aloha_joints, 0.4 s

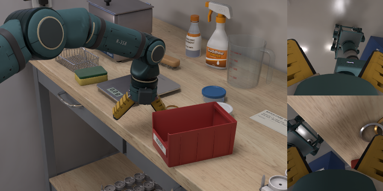R joints -27 81 -35 46 21 68 128, 687 26 937, -8 4 -100, 87 -49 -9, 87. L joints 0 9 4 100 -22 73 10, 484 256 1248, 0 0 -100, 0 -100 0, 87. Torso joints 180. Camera 78 -866 1551, 51 73 -45, 82 -57 0
[0.007, 0.159, 0.062, 1.747, -0.376, 1.276, 0.172, 1.00, -0.476, 1.415, -0.604, 0.801, 0.360, 1.179, 2.235, 1.00, 0.180]

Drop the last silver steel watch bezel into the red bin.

[0.007, 0.161, 0.062, 1.745, -0.377, 1.277, 0.172, 1.00, -0.465, 1.434, -0.601, 0.784, 0.361, 1.172, 2.235, 1.00, 0.180]
